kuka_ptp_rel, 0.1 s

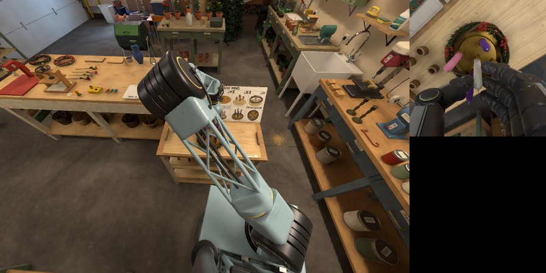R joints -66 50 -53 105 50 53 108, 632 319 229, 0 0 -100, -47 -88 0, 12, tips 0 -19 176, 30 14 177, 0 17 179, -30 14 177. Torso joints 705. Camera 9 220 965, 55 13 -83, 23 -97 0

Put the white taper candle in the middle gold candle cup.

PTP_REL {A1 0.20, A2 0.33, A3 0.35, A4 -0.03, A5 0.31, A6 -0.32, A7 -0.15}
GRIP(0.0)
